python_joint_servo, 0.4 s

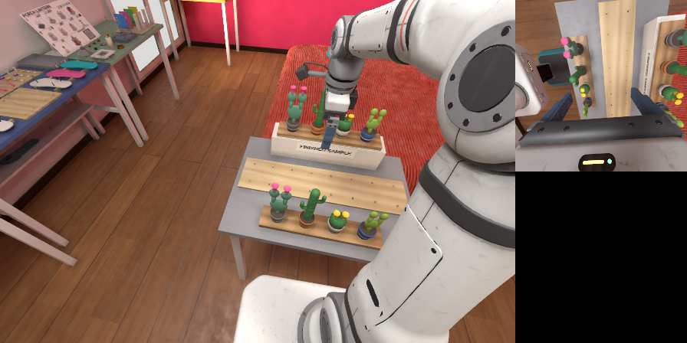R joints -8 6 106 0 68 100, 495 58 359, 0 0 -100, 100 -5 0, 110. Torso joints 505. Base. Camera -1 162 752, 63 10 -77, 16 -99 0
arm.servo_j([-0.132, 0.111, 1.851, -0.001, 1.179, 1.750])
arm.gripper.move(0.110)
torso.move(0.505)
base.move(0.000, 0.000, 0.000)

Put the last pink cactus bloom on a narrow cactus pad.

arm.servo_j([-0.126, 0.112, 1.843, -0.003, 1.186, 1.745])
